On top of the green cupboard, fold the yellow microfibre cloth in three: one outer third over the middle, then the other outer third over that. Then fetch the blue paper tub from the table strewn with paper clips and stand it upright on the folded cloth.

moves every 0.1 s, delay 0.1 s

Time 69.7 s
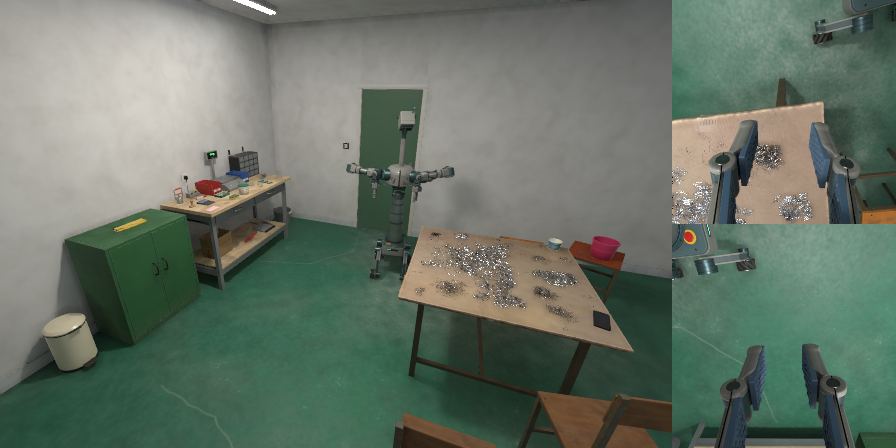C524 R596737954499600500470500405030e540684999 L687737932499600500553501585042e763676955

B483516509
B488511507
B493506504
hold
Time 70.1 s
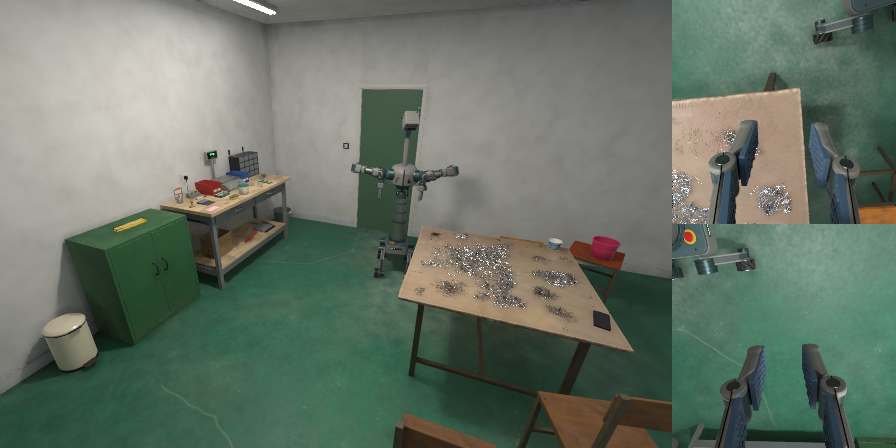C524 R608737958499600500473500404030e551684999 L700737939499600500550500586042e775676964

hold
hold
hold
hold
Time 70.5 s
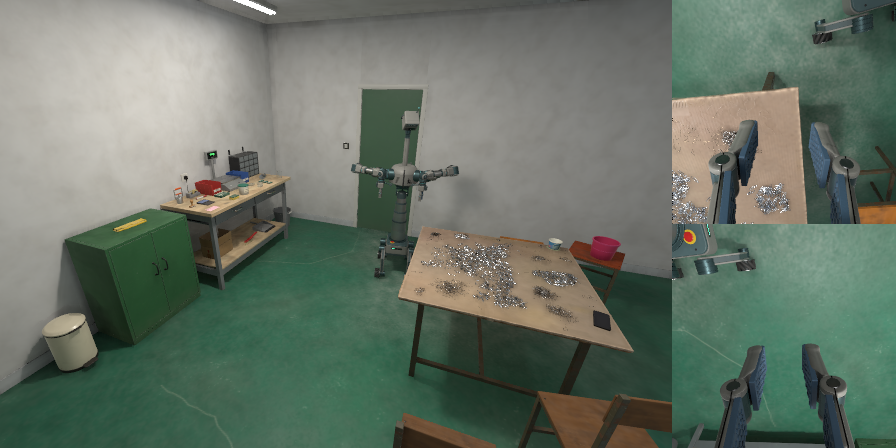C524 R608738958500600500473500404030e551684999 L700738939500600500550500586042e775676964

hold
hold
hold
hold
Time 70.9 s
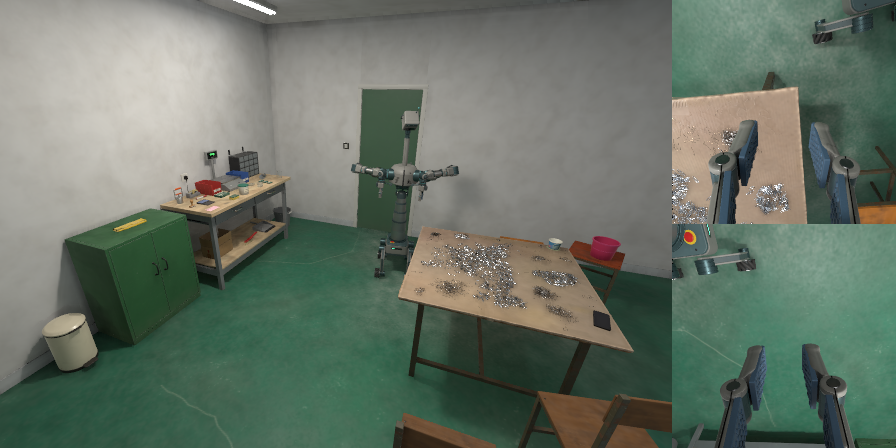C524 R608737959500600500473500404030e551684999 L700737939500600500550500586042e776676964

hold
B501503500
B503509501
B505516501
B506522501
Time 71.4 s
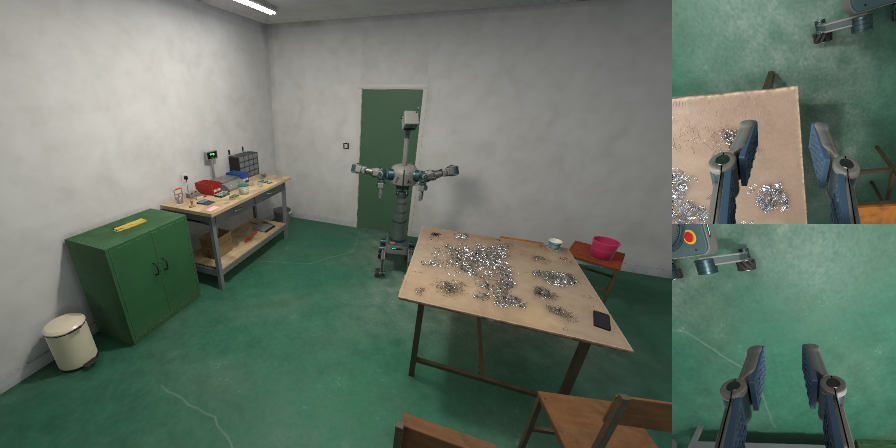C524 R609738958500600500473500404030e553684999 L701737939500600500550500586042e777676964

B508529501
B510534502
B512539502
B513544502
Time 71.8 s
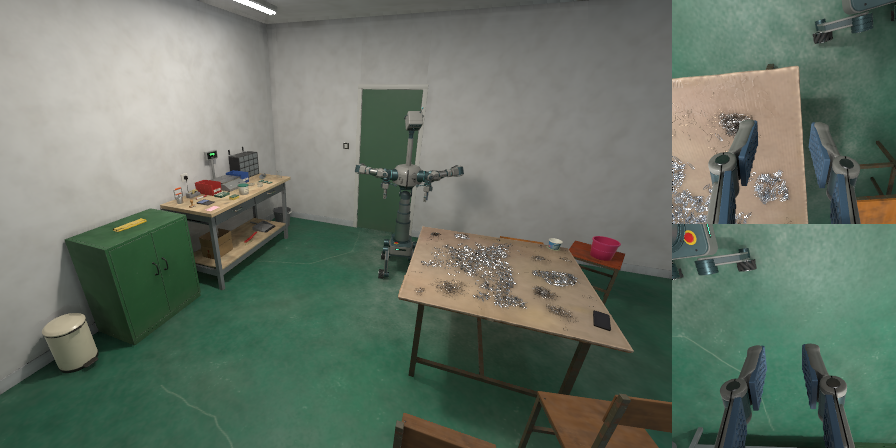C524 R621738952500600500473500404030e565683999 L713737933500600500550500587042e790677959

B514549503
B516553503
B517558503
B518561504
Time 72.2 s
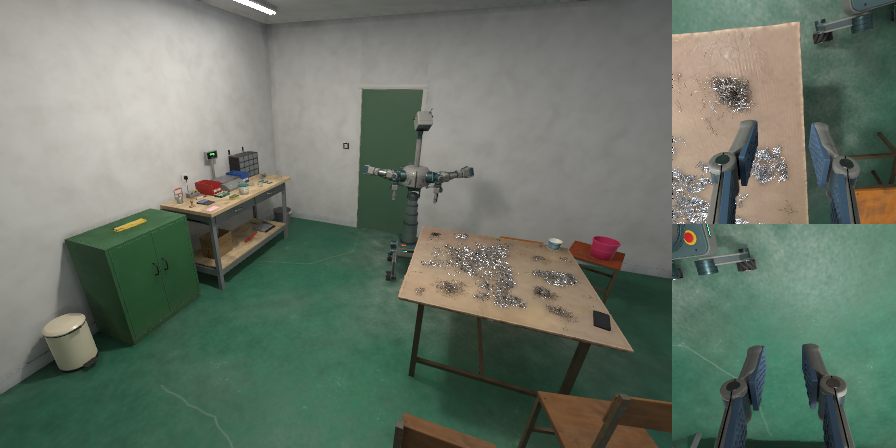C524 R638738942500600500474500403030e584683996 L730737924500600500549500587042e810677949

B519564504
B519566504
B519568504
B520569504
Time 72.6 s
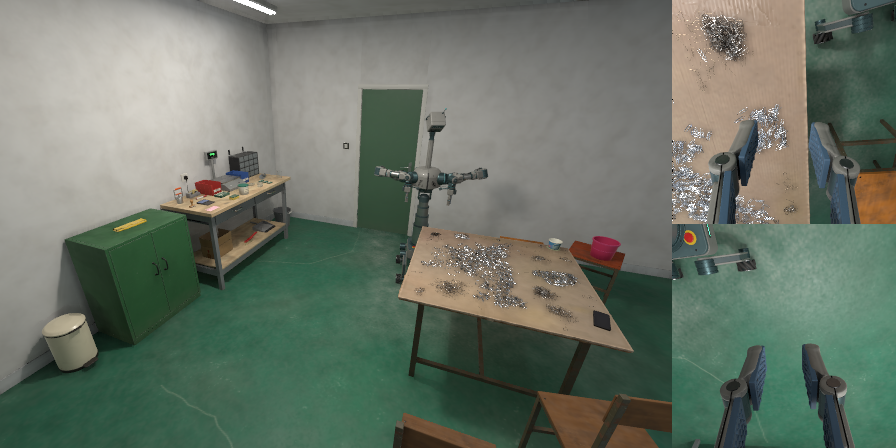C524 R668738926500600500475500403030e611684981 L760737909500600500548500588042e836677937

B521569504
B521569504
B520568503
B519567503
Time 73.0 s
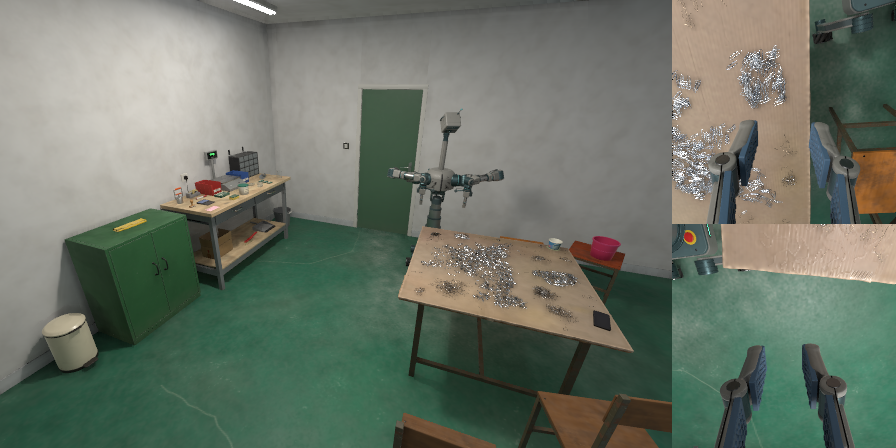C524 R698738911500600500477500403030e639684966 L790737895500600500547500588042e865677923

B519565504
B519562504
B518560503
B516556503
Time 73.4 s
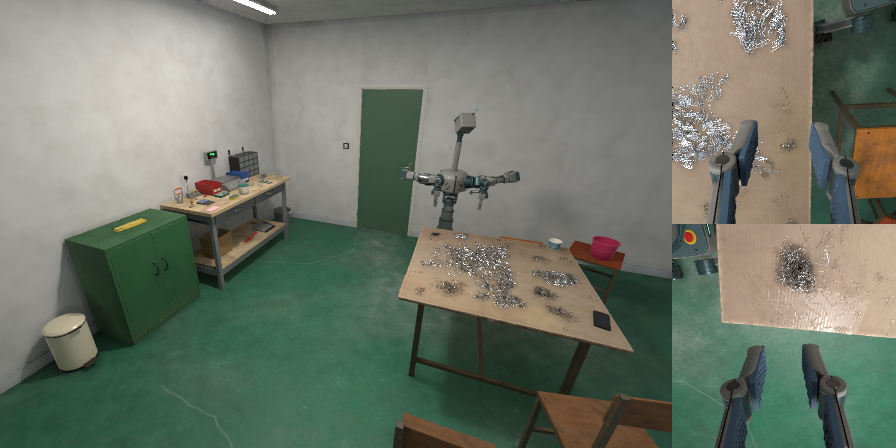C524 R726737897500600500478500403030e666684951 L819737882499600500546500589042e893676911

B515552503
B514547503
B513542503
B511537502
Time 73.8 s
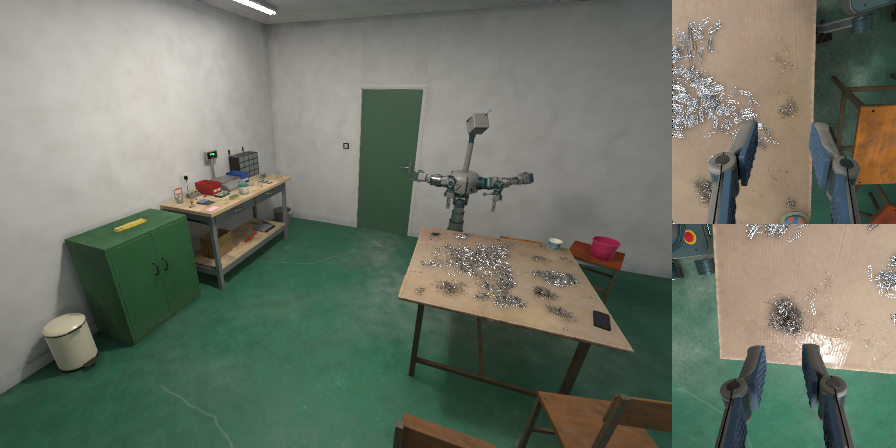C524 R749737886499600500478500402030e688684940 L842738872499600500545500589042e915676902

B509532502
B507525501
B506519501
B504513501
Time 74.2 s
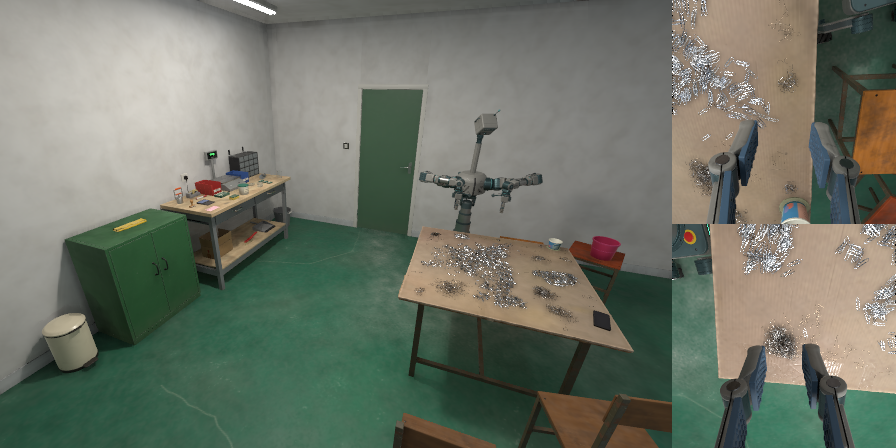C524 R763737879499600500479500402030e702684933 L856738866499600500545500589042e929676896

B502507500
hold
hold
hold
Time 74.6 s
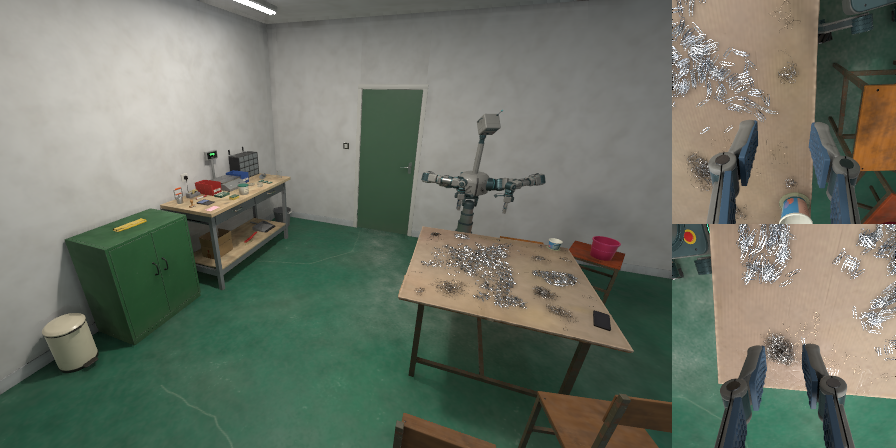C524 R766737878499600500479500402030e705684932 L859738864499600500545500589042e932676894

hold
hold
hold
hold
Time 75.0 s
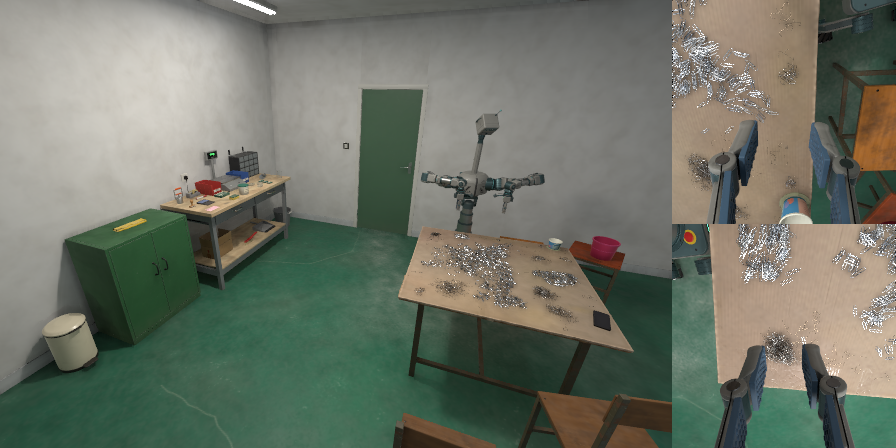C524 R766738878500600500479500402030e705684931 L858737864500600500545500589042e933676894

hold
hold
L512500498500502500500
L526502494500504499500
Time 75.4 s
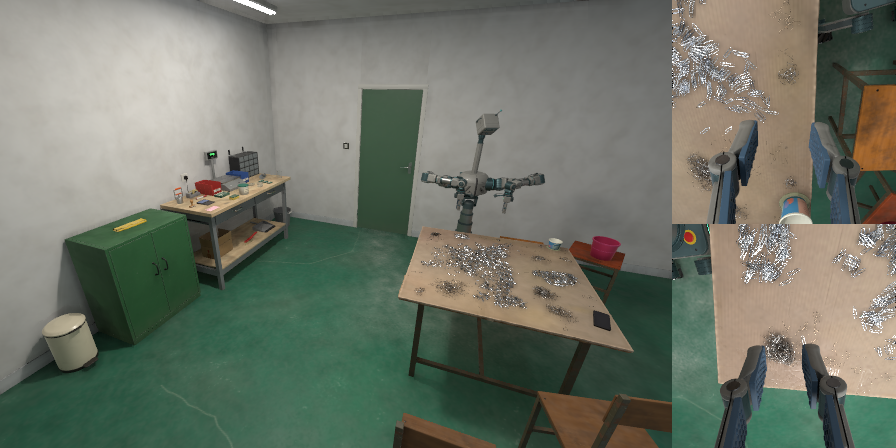C524 R766737878500600500479500402030e706684931 L859737864500600500545500589042e933676894

L539505490500506499500
L548506487500507499500
L552506486501508499500e526514517
L552507487501509498500e522510517
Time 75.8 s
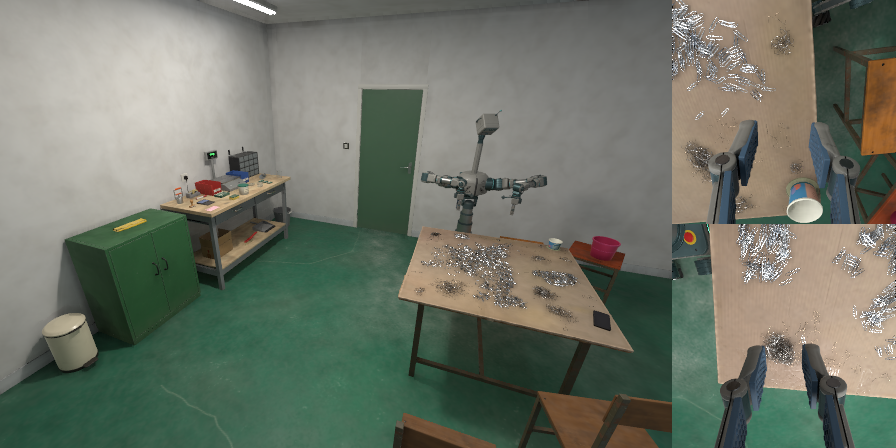C524 R766738878500600500479500402030e705684931 L876740859500600501553499584042e943682900

L551507487500509498500
L550507487500510498500
L551508486500510498500
L550509486500511498500
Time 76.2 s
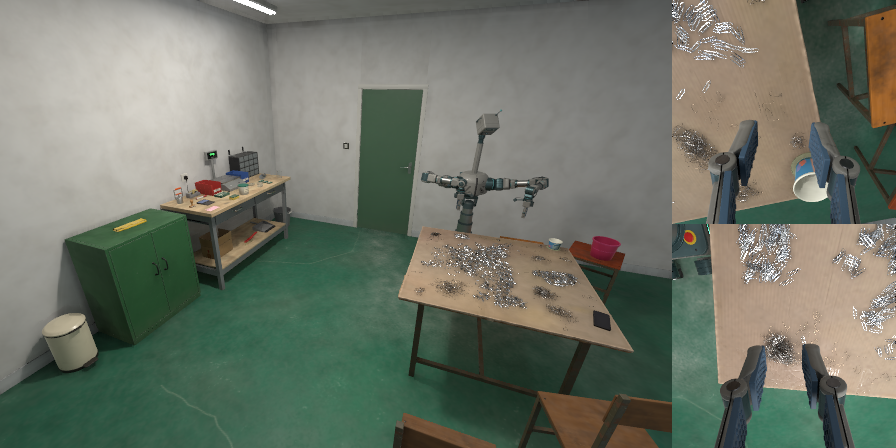C524 R766737878500600500479500402030e705684931 L898744852502600502565497576042e953687908

L550510487501512497500
L550511487501512497500e507506508
L549513487501513497500
L548513487500515497500
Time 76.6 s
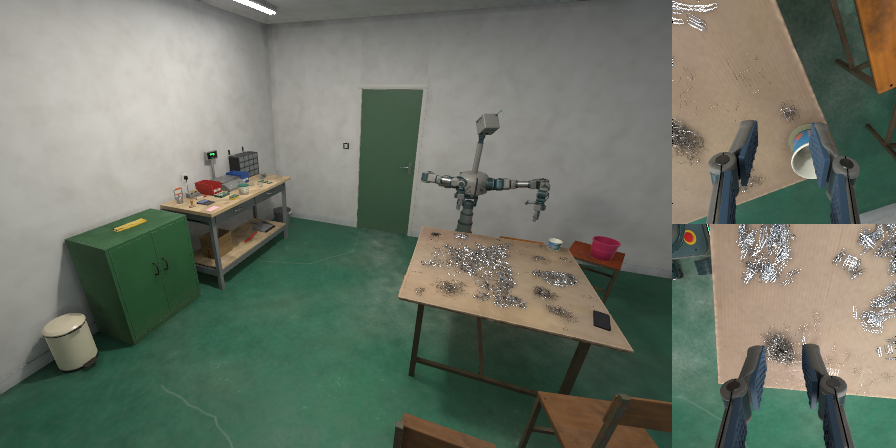C524 R766737878500600500479500402030e705684931 L920749846505600503578494563042e958692913

L545515488500516497500
L542517489501517497500
L535518491501518497500
L527518493500518497500
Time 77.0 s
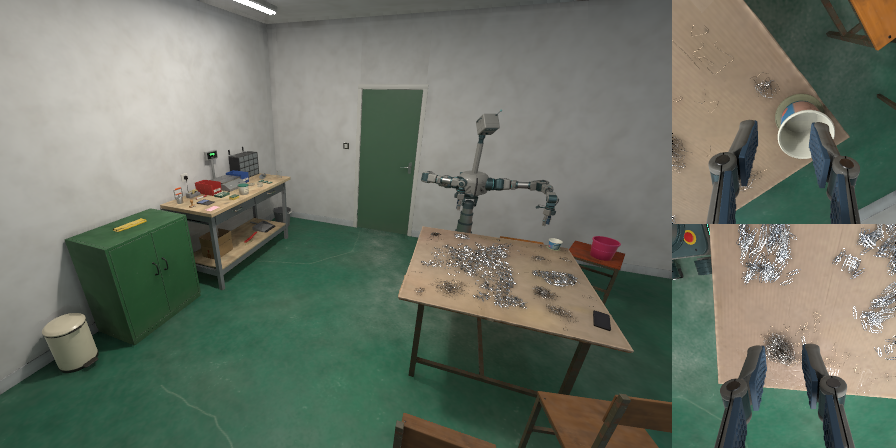C524 R766737878500600500479500402030e705684931 L938756841508600504589491545042e960696914

L518516495500516497500e497502495
L510514497500514497500
L504509498500511498500
L501507500500507498500
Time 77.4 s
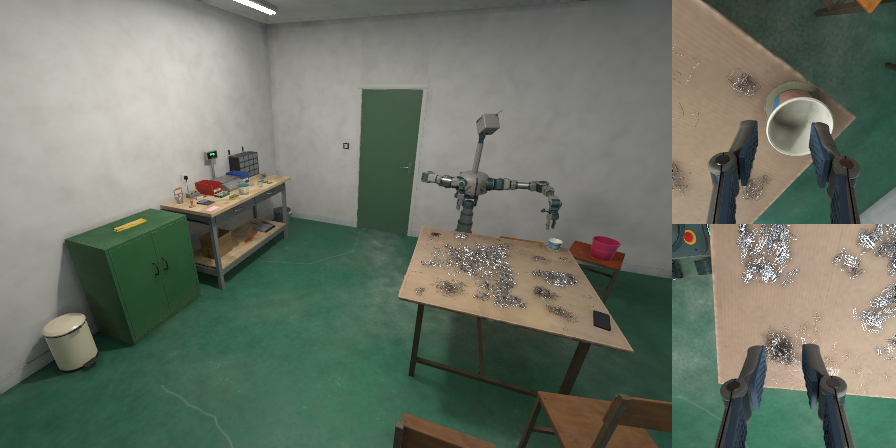C524 R766737878500600500479500402030e705684931 L947765838512599503597487520042e960698914

L499503501500504499500
hold
hold
hold
hold
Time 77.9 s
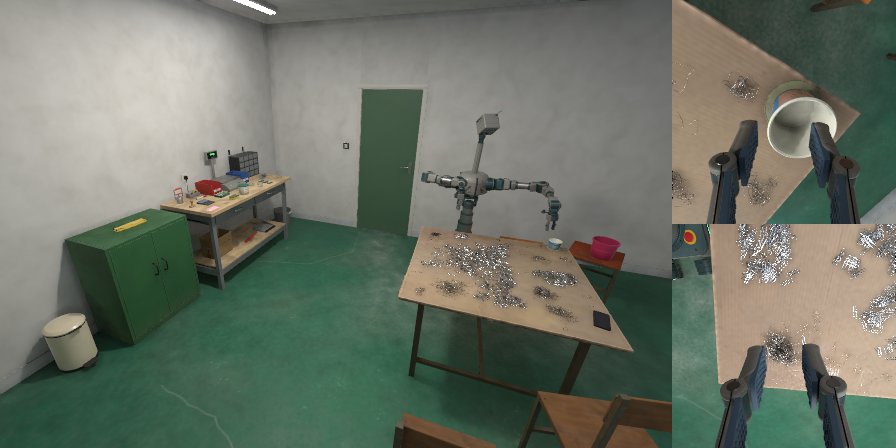C524 R766737878500600500479500402030e705684931 L947767838513599502598486515042e960699913

L499497501
L498497501
hold
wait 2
L499503494
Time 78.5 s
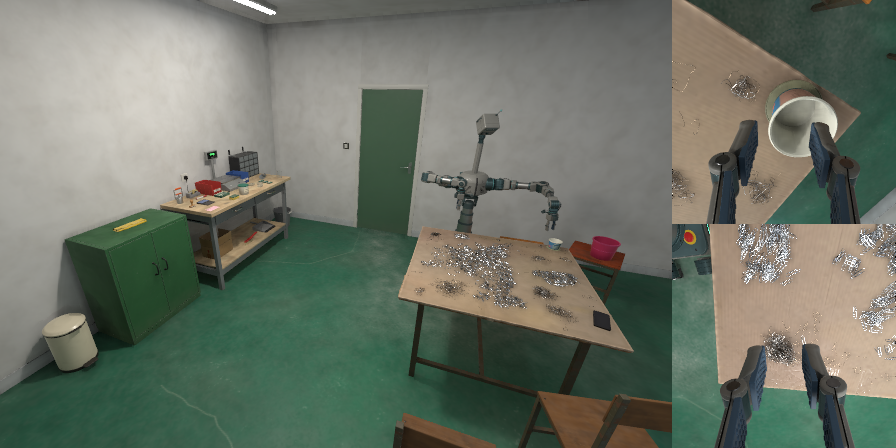C524 R766737878500600500479500402030e705684931 L947766838513599502598486515042e959699913

L498510485
L497518478
L497525476
L499531483499500499500
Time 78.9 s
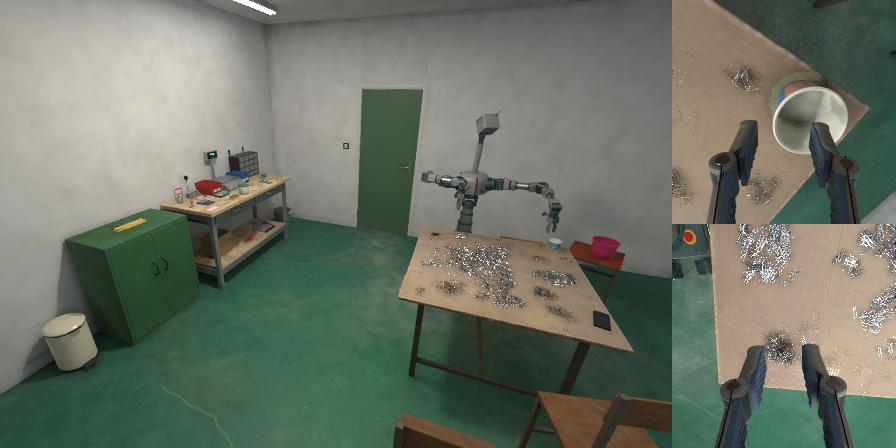C524 R766737878500600500479500402030e705684931 L947770833513599503598487515042e955700907

L502534491
L504531498e491514490
L504526501e493510493
L502517502
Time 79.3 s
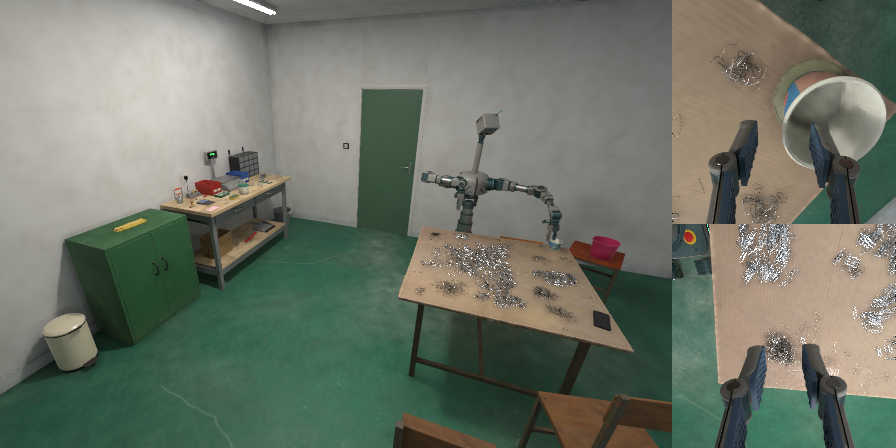C524 R766737878500600500479500402030e705684931 L947786826514599503598486515042e949706900

L501510502
L500504502
hold
hold
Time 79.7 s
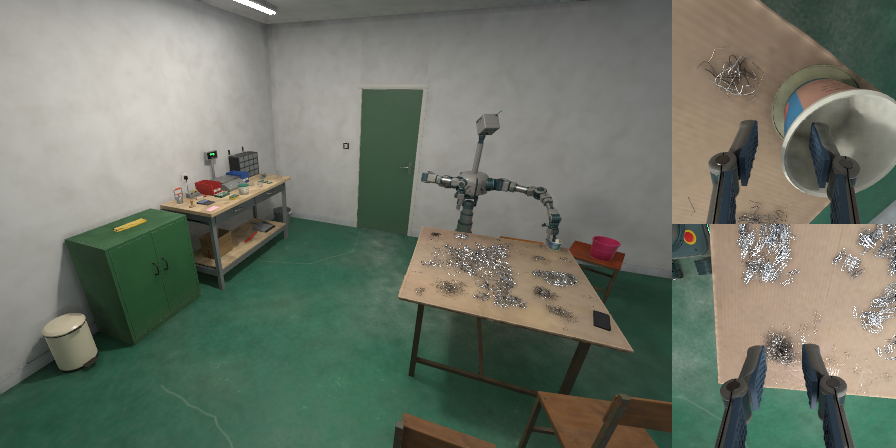C524 R766737878500600500479500402030e705684931 L948792826514599502598486515042e948709899

L499497501500500500460
L499497501500500500460
L499498502500500500460
hold
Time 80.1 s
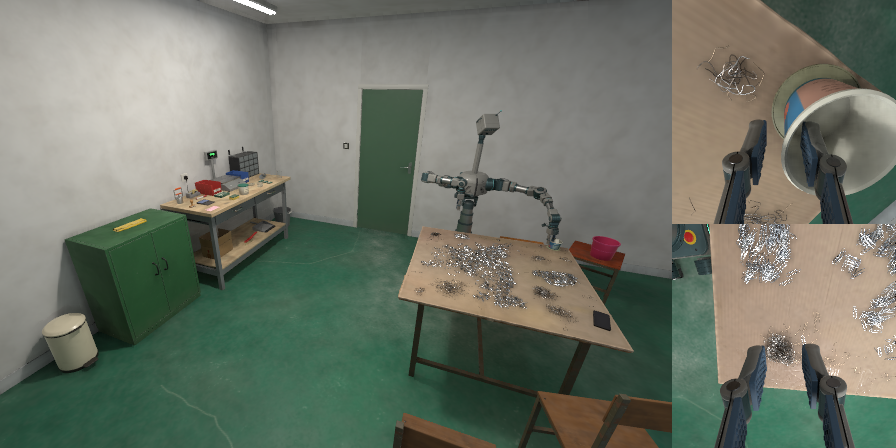C524 R766737878500600500479500402030e705684931 L948792826514599502598486515019e948709899

hold
hold
hold
hold
L498485501
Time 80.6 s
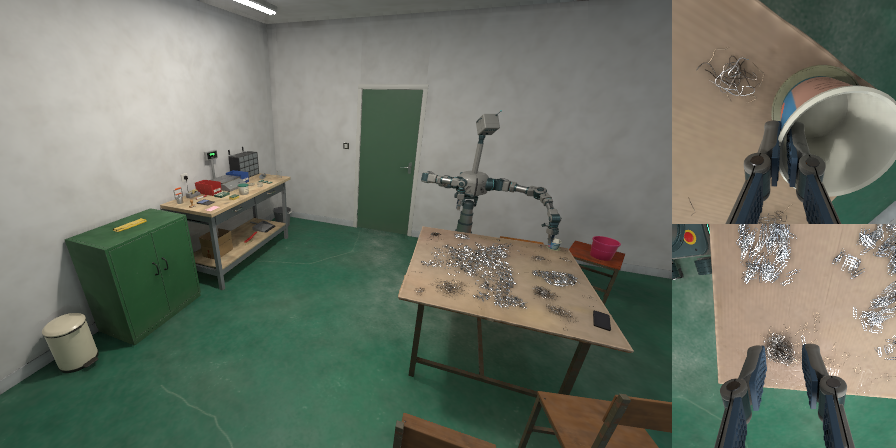C524 R766737878500600500479500402030e705684931 L948792826514599502598486515004e949709899

L496472502
L489461503500505500500
L481455505500511500500
L473454507500513500500e503481507
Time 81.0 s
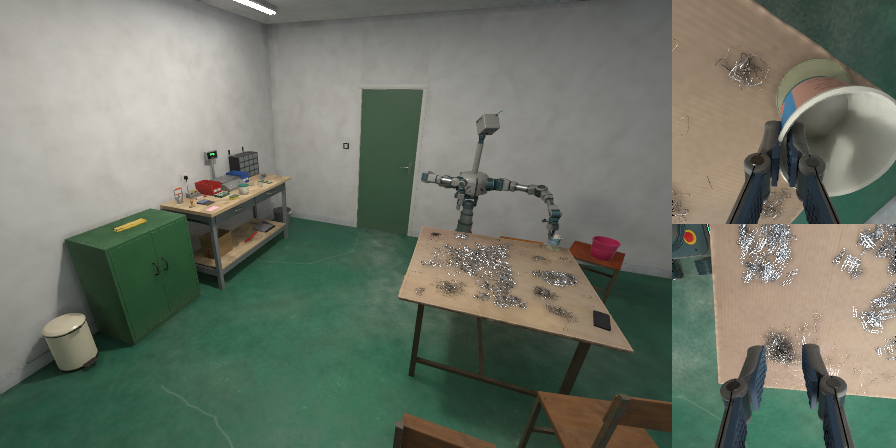C524 R766737878500600500479500402030e705684931 L945780827514599501599486510004e951705902

L467458509500513500500e501481504
L462463511501513500500e498484500
L459468512501512500500e496489497
L456470512501511500500e494488496
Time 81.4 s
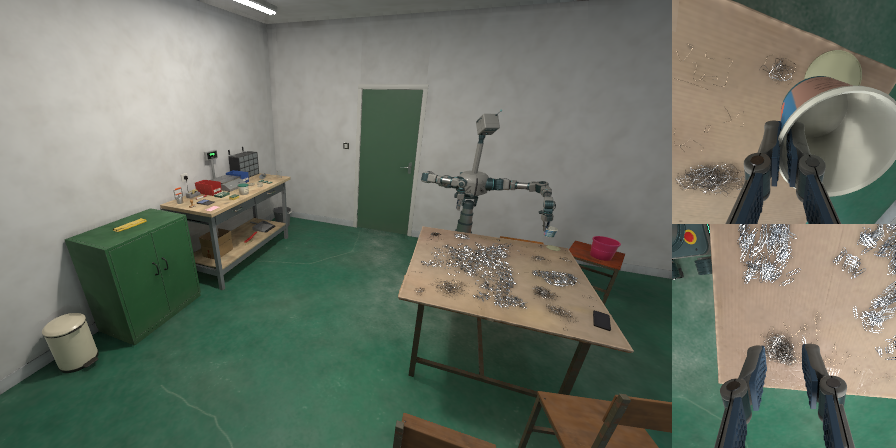C524 R766737878500600500479500402030e705684931 L931763831514599498598486490004e953697905

L454473513501510501500e491487493
L453475513501509501500
L452478514500509500500
L451480514500509500500
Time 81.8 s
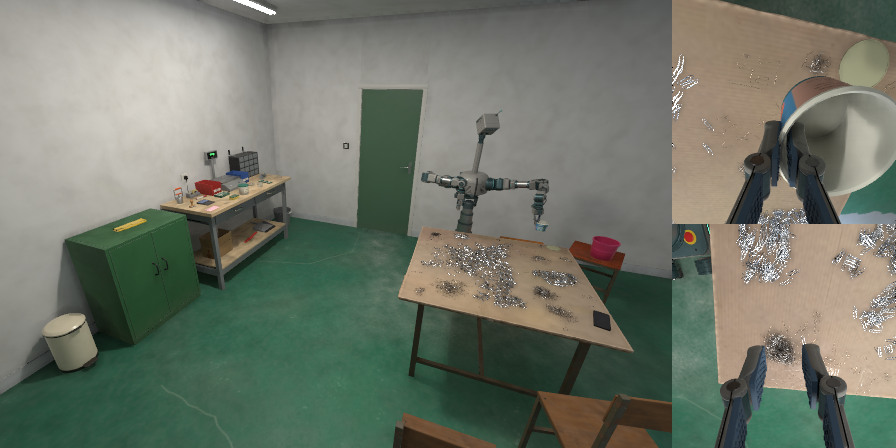C524 R766737878500600500479500402030e705684931 L912752836514599496596486476004e951691904

L450481514501508501500
L450483514501508501500e479486485
L450484514500508501500
L450485515500507501500
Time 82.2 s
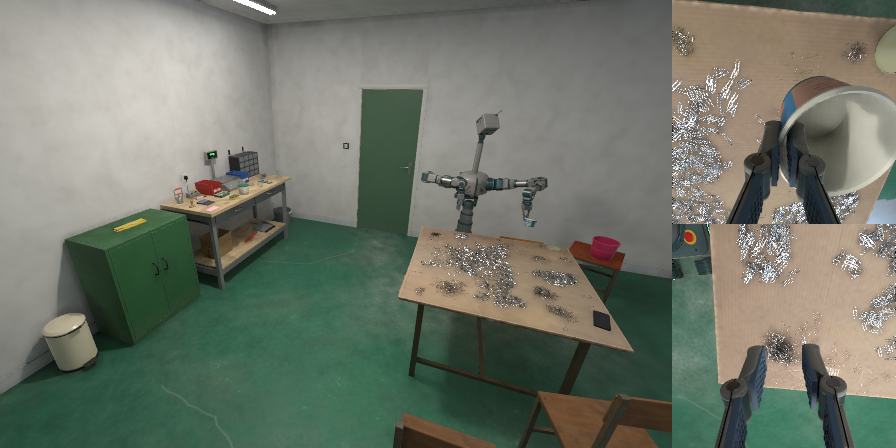C524 R766738878500600500479500402030e706684931 L891745842513599494592485464004e944686899

L450486515500507500500
L450487515500506500500e470488483
L451488515501506501500e470488485
L455489514501506501500e470491486
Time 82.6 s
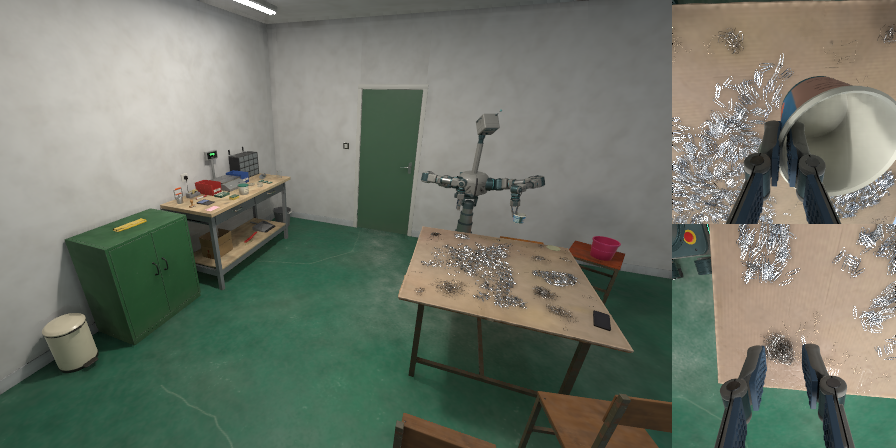C524 R766737878500600500479500402030e706684931 L869740848513599493588485455004e933681893

L462491512500505501500e472493488
L471493509500503501500
L481495506500502501500
L491497504
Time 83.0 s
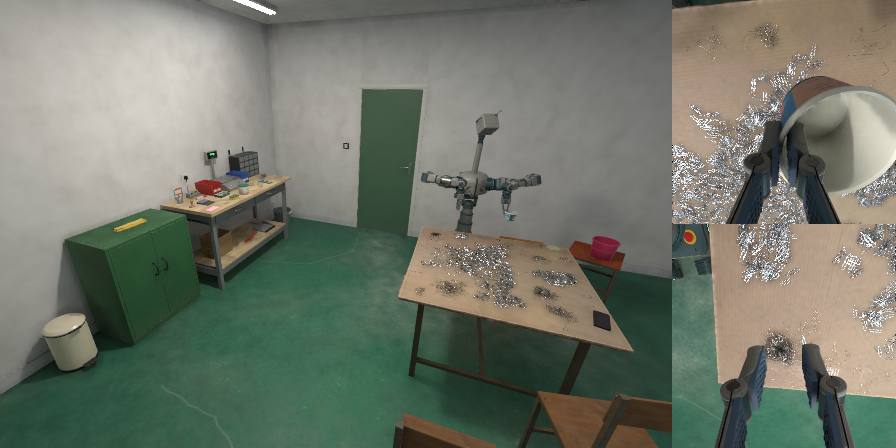C524 R766737878500600500479500402030e706684931 L854737853512599492585485450004e922677888

hold
hold
L501499501
hold
hold
